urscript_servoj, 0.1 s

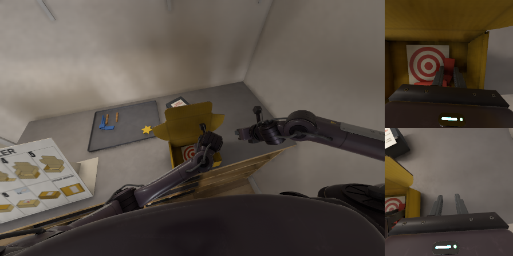R joints 41 91 -64 133 -39 -32 -69, 436 -299 915, 57 5 -82, 9 -100 -1, 30. L joints 22 -2 -69 93 35 -99 -145, 395 -114 834, 26 1 -97, 1 -100 0, 23. Torso joints 740. Base. Head -9 54. Camera 126 -14 1441, 57 -9 -82, -15 -99 0
servoj([0.7190, 1.5813, -1.1143, 2.3211, -0.6795, -0.5570, -1.1957]) # right
rq_move(186) # right
servoj([0.3801, -0.0379, -1.1987, 1.6229, 0.6081, -1.7310, -2.5340]) # left
rq_move(202) # left
set_torso([0.740])
set_base([0.000, 0.000, 0.0000])
set_head([-0.1503, 0.9499])

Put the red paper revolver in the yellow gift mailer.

servoj([0.3625, -0.0350, -1.1955, 1.6114, 0.6035, -1.7033, -2.5342]) # left
rq_move(215) # left
set_base([0.000, 0.000, -0.0001])
